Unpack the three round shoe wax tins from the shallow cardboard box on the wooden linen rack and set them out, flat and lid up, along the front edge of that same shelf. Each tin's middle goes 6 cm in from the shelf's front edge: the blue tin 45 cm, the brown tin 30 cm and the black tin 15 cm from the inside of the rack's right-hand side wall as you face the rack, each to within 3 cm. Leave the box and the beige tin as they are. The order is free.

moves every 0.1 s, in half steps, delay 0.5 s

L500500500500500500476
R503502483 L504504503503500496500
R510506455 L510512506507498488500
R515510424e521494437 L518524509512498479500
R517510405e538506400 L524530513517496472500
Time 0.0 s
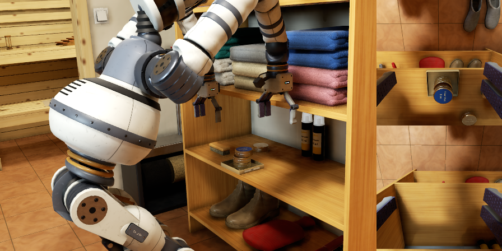C514 R561581572500600500451500587120e536484523 L510596647500600500451500587120e480483622

R518510394e546522374 L526534516520496468500
R519512391e541536365 L525536519522496467500
R519512391e532548363 L525538519521496465500
R520512393e521558363 L527536518521496465500
R518510405e511560379 L528536517521496465500
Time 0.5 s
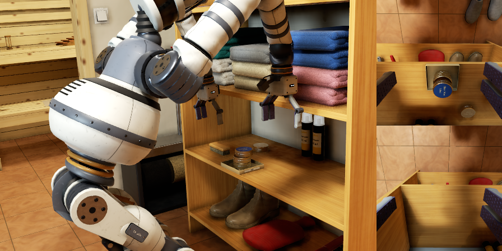C514 R563583562500600500451500587120e538483517 L513599649510599505450500587120e480483623

R516506422e502556403 L528536517522496467500
R511504448 L528536517521496465500
R506502475e499520474 L528538517523496465500
L527538518521496465500
R502500499 L526536516521496465500
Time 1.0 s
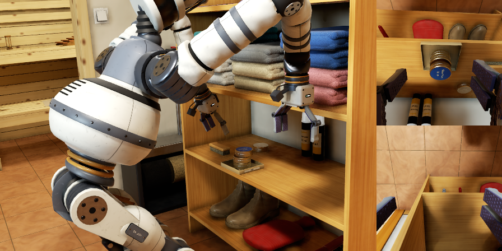C514 R567585535500600501451499587120e546492483 L519608653536590523447499585096e481490631

L521530516518496469500
L515528513515498475500
L511520508510498484500
hold
L502502499503500496500
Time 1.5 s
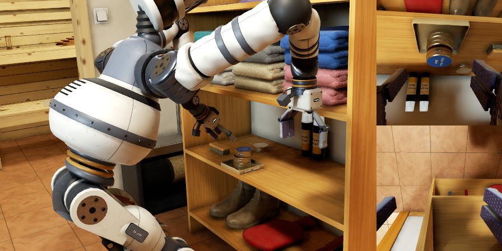C514 R569586526500600500451500587120e546501469 L526617658558571539444499583096e486507640

L500500500
hold
hold
L503502501
L516512510
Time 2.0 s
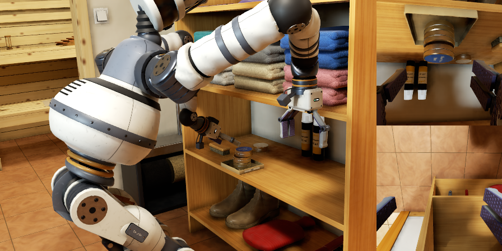C514 R569586526500600500451500587120e546500469 L529622660567558547443500582096e489522643

L532524520
L546534531
L550536534
L543532530
L533526522
L528522517
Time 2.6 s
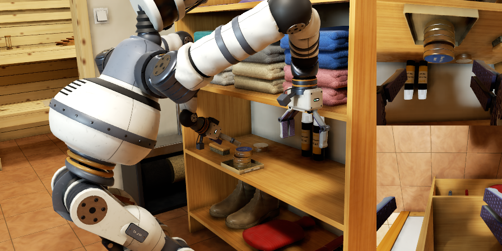C514 R569586526500600500451500587120e546500469 L531624661567557547443500582096e489525643

L523518516
L513512509
hold
hold
L500500500500500500464
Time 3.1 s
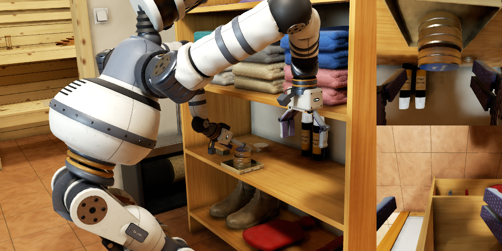C514 R569586526500600500451500587120e546500469 L541631668567557547443500582096e491532642

hold
hold
hold
hold
hold
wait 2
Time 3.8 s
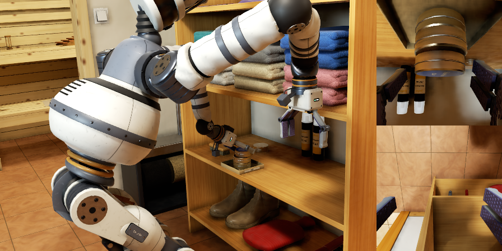C514 R569586526500600500451500587120e546500469 L545634670567557547443500582096e491535641

L499498498
L494490496
L488482494
L486476494
L488478493
L491486495
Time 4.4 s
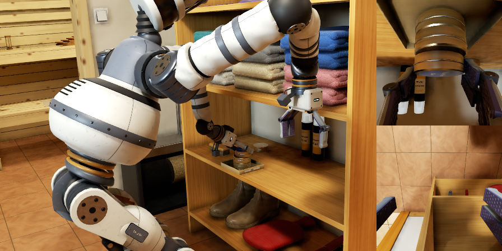C514 R569586526500600500451500587120e546500469 L544634670567557547443500582070e491535641

hold
hold
hold
L518504469500504500500
L536508436500508500500
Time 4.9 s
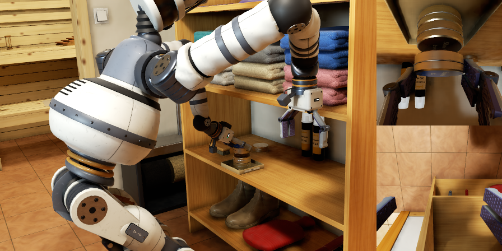C514 R569586526500600500451500587120e546500469 L542629668567557547443500582070e491530642

L550514410500512500500
L553522403500514500500
L554534405500516500500
L550544414500516500500
L537548438
L521548461497506499500
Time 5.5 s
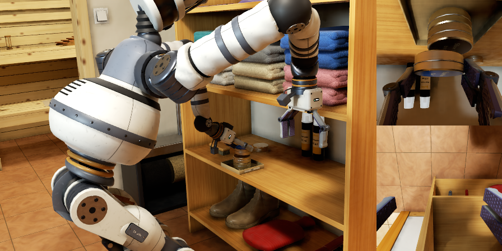C514 R569586526500600500451500587120e546500469 L545630662568557545445500584070e493530639

L506546480498504501500
L498542492500504500526
L497526499
L498510501500500500500
hold
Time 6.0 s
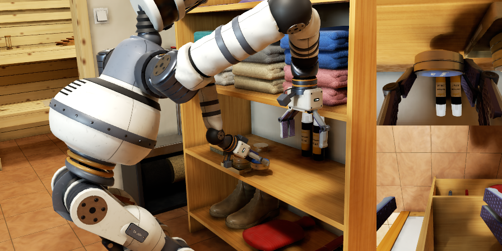C514 R569586526500600500451500587120e546500469 L557639641573557537455500589070e500540627

hold
hold
hold
hold
L496472500
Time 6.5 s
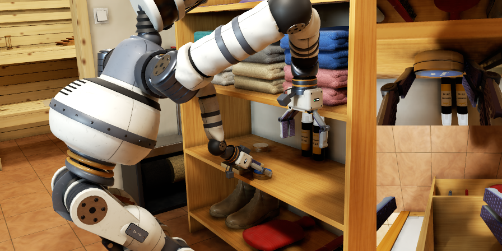C514 R569586526500600500451500587120e546500469 L558647639574557536456500590081e500548625

L488444499
L473428509500496500500
L454432524500494500500
L434448547500490500500
L419466561500486500500
L411478569500484500500
L410480568500486500500
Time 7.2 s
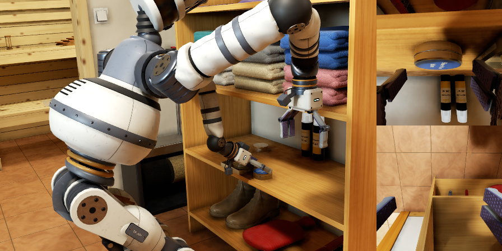C514 R569586526500600500451500587120e546500469 L557641638574557536456500590096e500543626

L425484556500488500500
L442488541502490499500
L468494522
L487498511500496500500
hold
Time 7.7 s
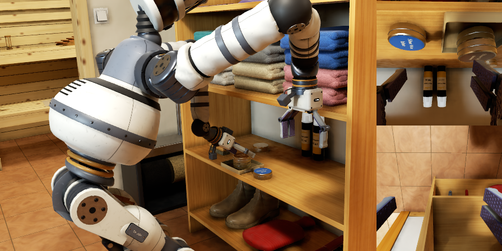C514 R569586526500600500451500587120e546500469 L540630649570558542449500586096e496530635

hold
hold
L513510509
L528524522
L542538531
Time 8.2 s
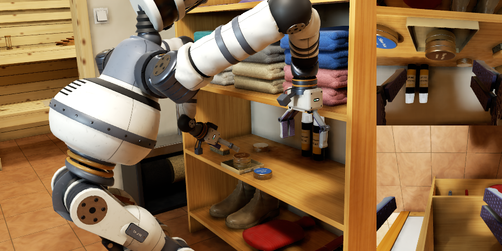C514 R569586526500600500451500587120e546500469 L528627658567558547443500582096e491527641

L544542532
L540538527
L534530524
L527524520
L523518516
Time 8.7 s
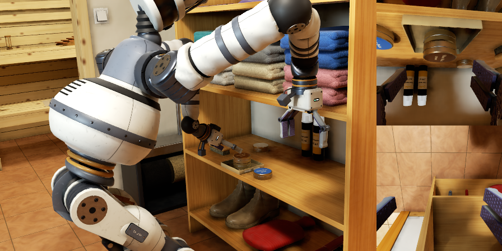C514 R569586526500600500451500587120e546500469 L532630661567558547443500582096e491529641

L511512510
hold
hold
L500500500500500500464
hold
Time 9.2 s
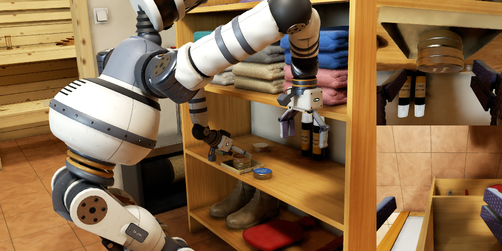C514 R569586526500600500451500587120e546500469 L542639668567558547443500582096e492539640

hold
hold
hold
hold
L499500498
L494492496
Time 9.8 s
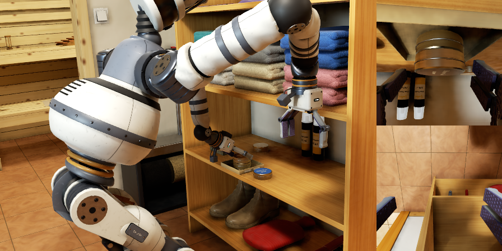C514 R569586526500600500451500587120e546500469 L542639668567558547443500582096e492540640

L488484493
L484478494
L486478494
L491486495
L496494497
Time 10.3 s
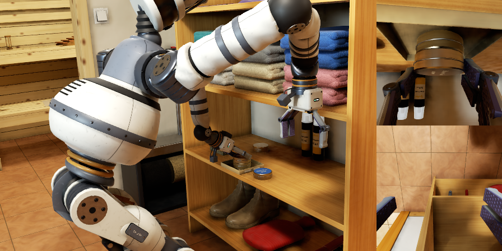C514 R569586526500600500451500587120e546500469 L542639668567558547443500582070e492540640

hold
hold
L520502468500508500500
L539504434500518500500
L555506407500524500500
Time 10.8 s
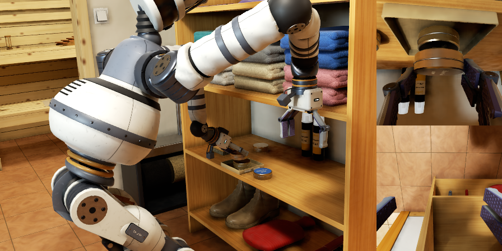C514 R569586526500600500451500587120e546500469 L539635667567558547443500582070e491535641

L562504399500526500500
L566500397500528500500
L567496399500528500500
L568498396499528498500
L567500399499528498500
L566500397500530500500
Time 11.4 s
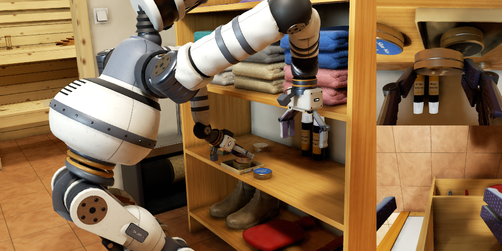C514 R569586526500600500451500587120e546500469 L547636653572558538453500588070e497536634

L561500402500528500500
L555506411498526501500
L548516424498522501500
L532532447500516500500
L516544468500508500500
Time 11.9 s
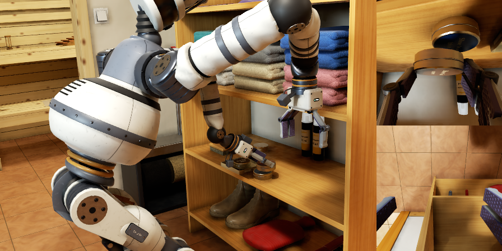C514 R569586526500600500451500587120e546500469 L564636628579557520475500597070e503538621

L503548488500504500500
L499542498500502500526
L496528502500500500500
hold
hold
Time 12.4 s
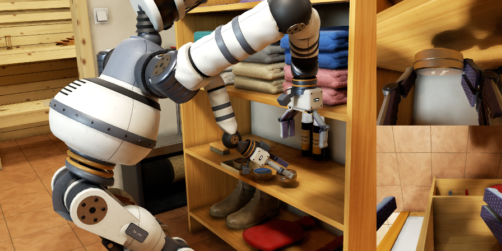C514 R569586526500600500451500587120e546500469 L575639610582558506493500600070e505543614

hold
hold
hold
hold
hold
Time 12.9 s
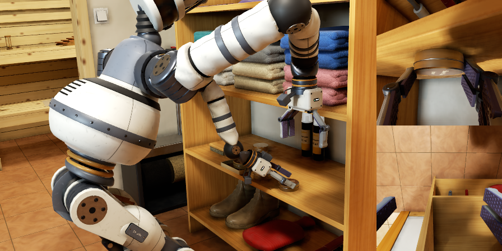C514 R569586526500600500451500587120e546500469 L576646608582557504495500600070e503551613

hold
L493470499
L485442501
L468424513500494500500e507414523
L453432531500488500492
L437456557500482500500
L427484575500478500500
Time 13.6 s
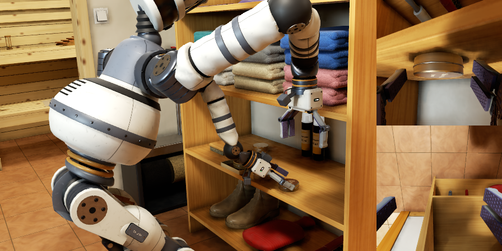C514 R569586526500600500451500587120e546500469 L575647608582558504494500600096e503552613

L424498586500474500500
L424498586500474500500
L424498587500472500500
L424500587500472500500
L424502587502472499500
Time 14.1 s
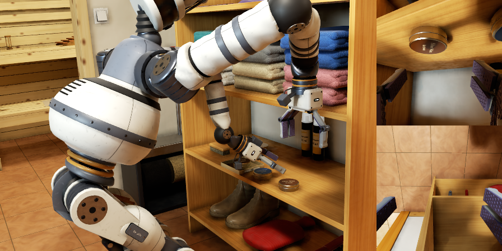C514 R569586526500600500451500587120e546500469 L566632614581558510487500599096e504534618

L422504586502474499500
L423504584500474500500
L424504581500474500500
L439502567500476500500
L457502549501482502500
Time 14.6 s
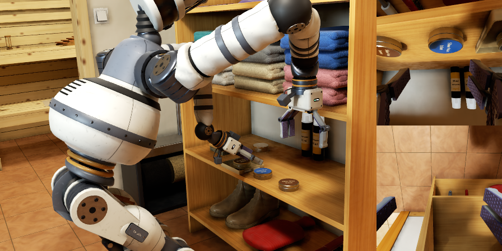C514 R569586526500600500451500587120e546500469 L546632637576558529464501593088e498532632

L478500528
hold
L498500501
hold
hold
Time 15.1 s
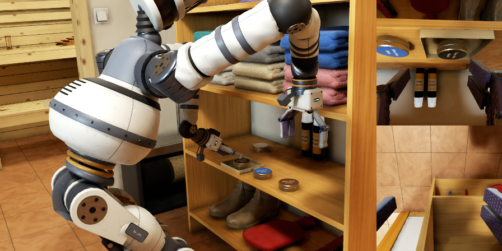C514 R569586526500600500451500587120e546500469 L528632656569558544445501584088e491533641

L517512512
L534526526
L550538534
L554540534
L546536527
L536532520
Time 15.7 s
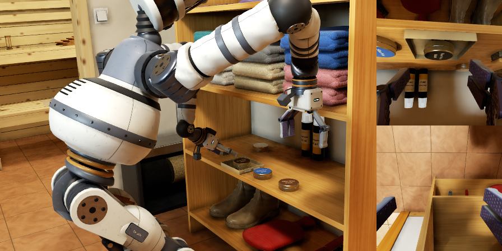C514 R569586526500600500451500587120e546500469 L526632658567558546443500582088e491532642

L528528517
L522524518
L512514512
hold
hold
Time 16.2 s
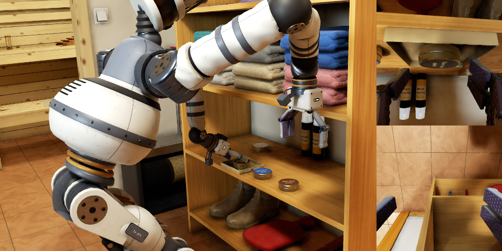C514 R569586526500600500451500587120e546500469 L539642666567558546443500582088e491542640

L500500500500498500472
hold
hold
hold
hold
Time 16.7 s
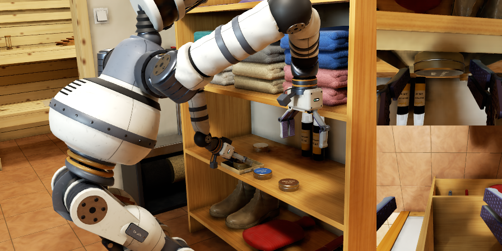C514 R569586526500600500451500587120e546500469 L542646669567558546443500582088e491546639

hold
L500496500
L498484496
L496468495
L494458496
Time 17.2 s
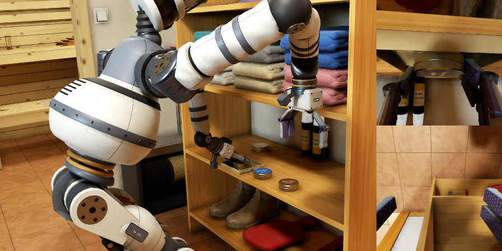C514 R569586526500600500451500587120e546500469 L542646669567558547443500582070e491546639

L494460496
L497474499
hold
hold
hold
hold
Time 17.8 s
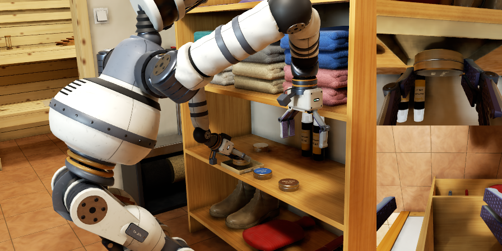C514 R569586526500600500451500587120e546500469 L541640668567558547442500582070e492540640

L518496467500508500500
L537494433500516500500
L552492406500522500500
L558494394499524498500
L563494390499526498500
L564496394500526500500
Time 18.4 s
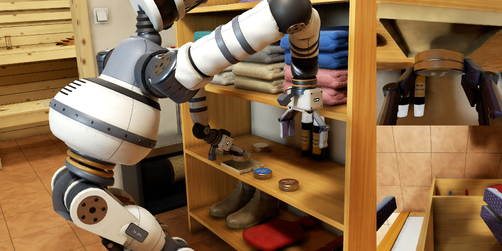C514 R569586526500600500451500587120e546500469 L541637668567558547442500582070e492537640

L562498399500526500500
L559500401500526500500
L558500399500526500500
L559500396500526500500
L559500392500528500500
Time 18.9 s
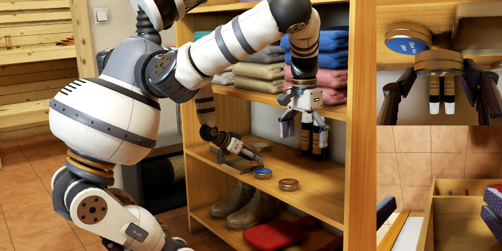C514 R569586526500600500451500587120e546500469 L553636646574557535457500590070e498536631

L558500390498528501500e507520472
L557500393498526501500e501530488
L558498394499526498500e497536490
L559496396499526498500e499540485
L561492395499526498500e499540476
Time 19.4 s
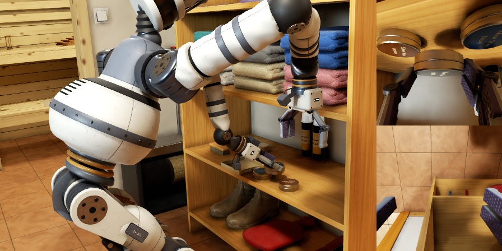C514 R569586526500600500451500587120e546500469 L568636621580558518478500598070e504538618

L556504404500524500500e498552468
L550514418499522498500
L531530445499514498500e484570468
L515540466499508498500
L503548488
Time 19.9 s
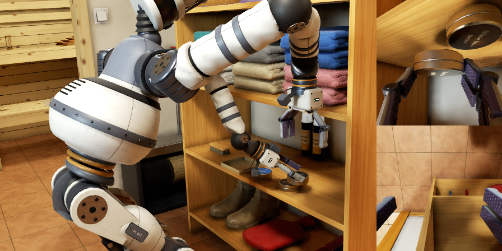C514 R569586526500600500451500587120e546500469 L583636594582558500500500600070e505545612

L500544500500502500526
L498530505
hold
hold
L499502503
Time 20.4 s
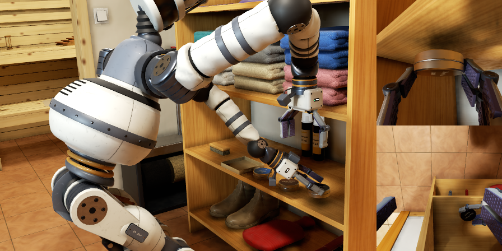C514 R569586526500600500451500587120e546500469 L593642575581557487516500599070e501563601

hold
hold
hold
L488476497
L471452499500500500524
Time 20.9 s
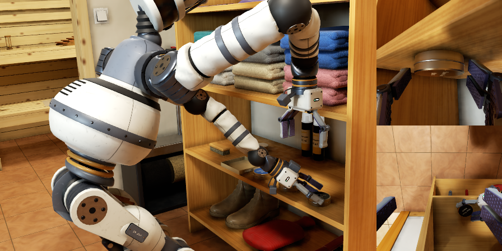C514 R569586526500600500451500587120e546500469 L593647575581558486517500599096e499568599

L445436506
L426436511e512404576
L412442516
L409454519
L423470515
L444478509
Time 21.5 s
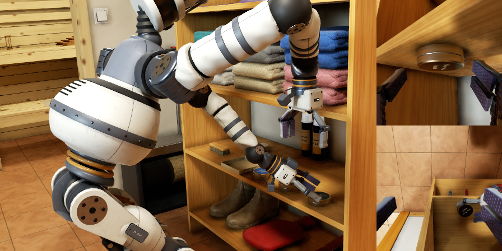C514 R569586526500600500451500587120e546500469 L590642575581557487516500599096e502560604

L469488504
hold
L498500501
hold
hold
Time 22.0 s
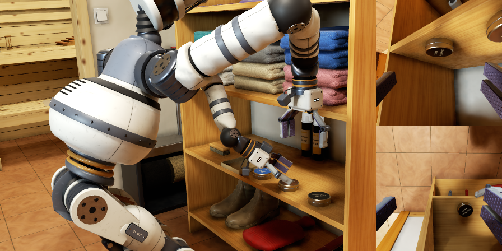C514 R569586526500600500451500587120e546500469 L569629579581558487516500599120e502540621

hold
hold
hold
hold
hold
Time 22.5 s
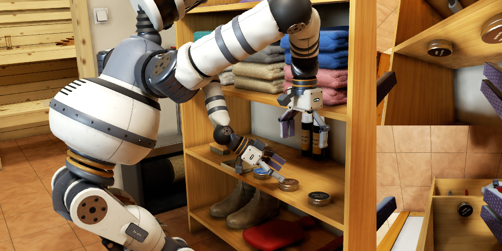C514 R569586526500600500451500587120e546500469 L566628579581558486516500599120e502539622

hold
hold
hold
hold
hold
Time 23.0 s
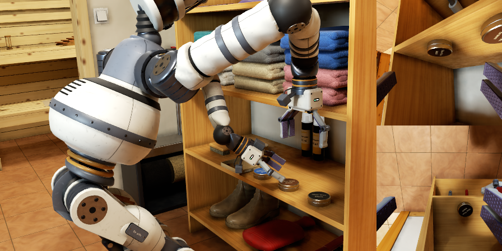C514 R569586526500600500451500587120e546500469 L566628579581558486517500599120e502539622

done
